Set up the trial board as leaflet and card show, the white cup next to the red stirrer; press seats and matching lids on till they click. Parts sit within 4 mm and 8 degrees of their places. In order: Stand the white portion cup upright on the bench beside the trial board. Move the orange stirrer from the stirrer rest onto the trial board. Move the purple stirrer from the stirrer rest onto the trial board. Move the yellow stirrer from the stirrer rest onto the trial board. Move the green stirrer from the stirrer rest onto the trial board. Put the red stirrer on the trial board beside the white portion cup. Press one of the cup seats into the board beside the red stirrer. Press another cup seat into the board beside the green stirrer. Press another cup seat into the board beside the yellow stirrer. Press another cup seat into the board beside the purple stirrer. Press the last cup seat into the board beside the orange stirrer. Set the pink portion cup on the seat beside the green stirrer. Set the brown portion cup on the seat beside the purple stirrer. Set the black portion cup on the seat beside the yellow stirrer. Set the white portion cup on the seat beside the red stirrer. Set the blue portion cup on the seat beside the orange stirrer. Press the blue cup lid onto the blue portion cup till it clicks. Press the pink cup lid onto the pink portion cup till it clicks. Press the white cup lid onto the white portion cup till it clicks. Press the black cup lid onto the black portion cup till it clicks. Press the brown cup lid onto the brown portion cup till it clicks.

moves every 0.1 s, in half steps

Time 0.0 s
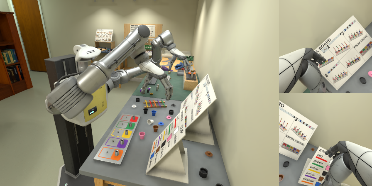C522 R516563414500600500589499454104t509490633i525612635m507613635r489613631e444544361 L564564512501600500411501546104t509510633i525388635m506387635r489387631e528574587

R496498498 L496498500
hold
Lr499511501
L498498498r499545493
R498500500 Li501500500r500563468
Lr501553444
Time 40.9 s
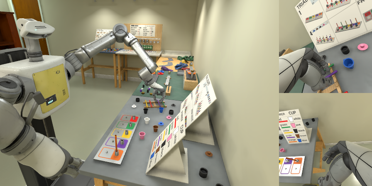C522 R445581339490572568576550459048t513519634i525582636m507582635r490543571e343529307 L536623517500600503400501490016t516465634i526433635m507433635r489456571e463510551

L515506531e505522514
L505500512504502500500
L498498502
hold
hold
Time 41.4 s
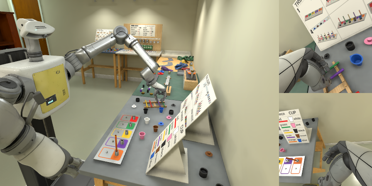C522 R445581339490572569576550459048t513519634i525582636m507582635r490543571e343529307 L538624521500600508400500492016t516465634i526433635m507433635r489456571e464512553

hold
L496500500
L496500500
hold
hold
L496514500e506518506
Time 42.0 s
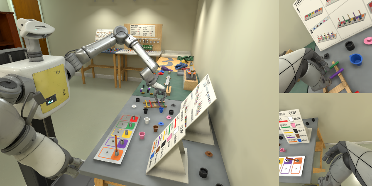C522 R445581339490572569576550459048t513519634i525582636m507582635r490543571e343529307 L538624521500600508400501492016t516465634i526433635m507433635r489456571e464512553

L494528498e511534512
L494534500e511536514
L496524500e510528508
L496514500
hold
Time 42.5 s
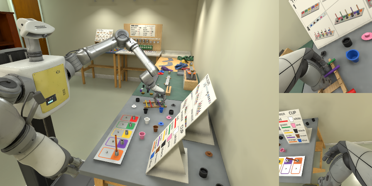C522 R445581339490572568576550459048t513519634i525582636m507582635r490543571e343529307 L537630520500600508400501492015t516465634i526433635m507434635r489456571e465518555

hold
Lm500499500
Lm500499501
Lm500498501
Lt500498500i500502500m500500501
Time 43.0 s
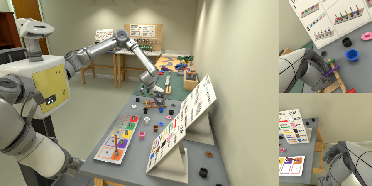C522 R445581339490572569576550459048t513519634i525582636m507582635r490543571e343529307 L537630520501600508400501492015t516465634i526433635m507434635r489456571e465518555

Lt501496500i500504500m500504500e502510504
L498506502t501496500i500504500
Lt501496500i500505500m500504500
Lt501496500i500505500m500498500
Li500503500
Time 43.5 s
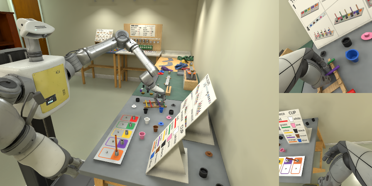C522 R445581339490572569576550459048t513519634i525582636m507582635r490543571e343529307 L537631520501600508400501492006t517460634i526438636m506438635r489456571e465519556

Lt501496500i500499499
Lt500498499i499503499m500501500
Lt500498499i499504499r500500497
Li499505499
L498496502498500500500t500498499r500500497e498508508
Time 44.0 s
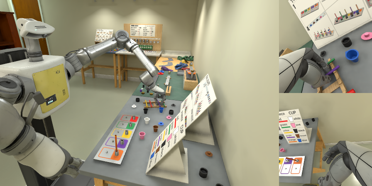C522 R445581339490572569576550459048t513519634i525582636m507582635r490543571e343529307 L537631520500600508400501492005t517459634i526439636m506438634r489456568e465519556

L494476496496500500500t500497499r500499497e485508529
L487454485490500500500t500497499i499503499e474512547
L470444459478498499500t500496499i500502500m500501500e468512553
L455448436468498497500t500496499e470506545
L449454424462500498500
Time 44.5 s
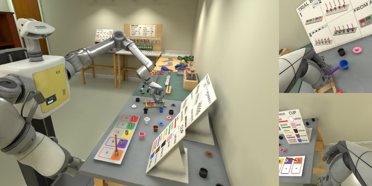C522 R445580339490572568576550459048t513519634i525582636m507582635r490543571e343529307 L531620510502600491400501491005t517460634i526439636m506438635r489455566e459521567

L450458422462500498500
L450460422460500498500
L448462420460500498500
L448464420462500498500
L450468418462500498500
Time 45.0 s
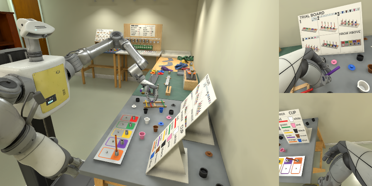C522 R445581339490572569576550459048t513519634i525582636m507582635r490543571e343529307 L519610488505591459400501490005t517460634i526439636m506438635r489455566e454522573

L450476416462500496500e508516500
L448482414460500496500e516526495
L444488414460500498500
L440494415462498498500
L440500413462498496500
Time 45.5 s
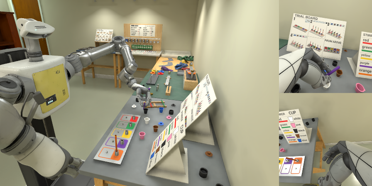C522 R445581339490572568576550459048t513519634i525582636m507582635r490543571e343529307 L505606464507573432401500489005t517460634i526439636m506438635r489455566e458530572

L444504412460500496500
L446508410460500496500
L450510416462500496500e537634474
L457510428468500495500e514674491
L463510442472498497500e484720501
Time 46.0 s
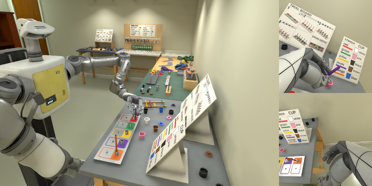C522 R445581339490572569576550459048t513519634i525582636m507582635r490543571e343529307 L493607442509549413401500490005t517460634i526439636m506438635r489455566e466559567

L466508449474498497500e452752492
L466510447474500497500e410788466
L466510445472500495500e367800428
L466512445470498495500e327784386
L463514440470496495500e297746347
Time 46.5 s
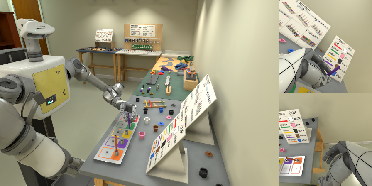C522 R445581339490572568576550459048t513519634i525582636m507582635r490543571e343529307 L484608427510528405401500490005t517460634i526439636m507438635r489455566e443625554

L461514432468496495500e290686325
L461512434470496495500e319620344
L467512443474498497500e365566382
L478508463482500499500e417532428
Le463512468
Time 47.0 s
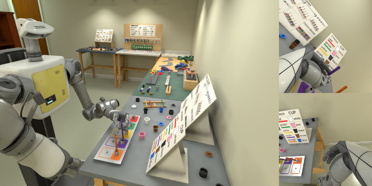C522 R445581339490572569576550459048t513519634i525582636m507582635r490543571e343529307 L477610414512508401401499488005t517460634i526439636m507438635r489455566e405654522

hold
hold
L496500500
L496502498500500504500
L496506498500500510500
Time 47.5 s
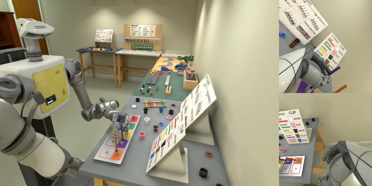C522 R445581339490572569576550459048t513519634i525582636m507582635r490543571e343529307 L477610413512508401401498488005t517460634i526439636m506438635r489455566e403654520

hold
L498502502
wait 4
L500498502
hold
hold
hold
L498504504502500502500
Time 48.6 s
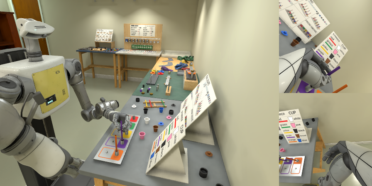C522 R445581339490572569576550459048t513519634i525582636m507582635r490543571e343529307 L477611413511509401401495488005t517460634i526439636m507438635r489455566e403654520

L500510504502500504500
L500508504
hold
hold
hold
L498508502t500497499m500502499
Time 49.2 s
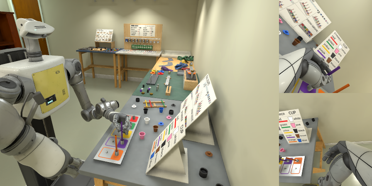C522 R445581339490572569576550459048t513519634i525582636m507582635r490543571e343529307 L477613414511510401401493488005t517460634i526439636m507438635r489455566e402654520

L496516502
L496520502
L498516502498500498500
L498512502
L498506502
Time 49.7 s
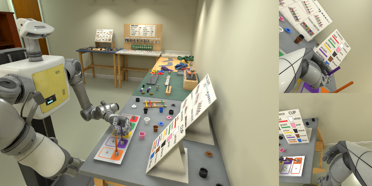C522 R445581339490572569576550459048t513519634i525582636m507582635r490543571e343529307 L477617414511509401401494488005t517460634i526440636m507438635r489455566e400654522

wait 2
Lt500498500m500501500
L498500502t500501500i499500500m500501500
Li500499500m500499500
L498498502
L500494502t500501500i500498500m500498500
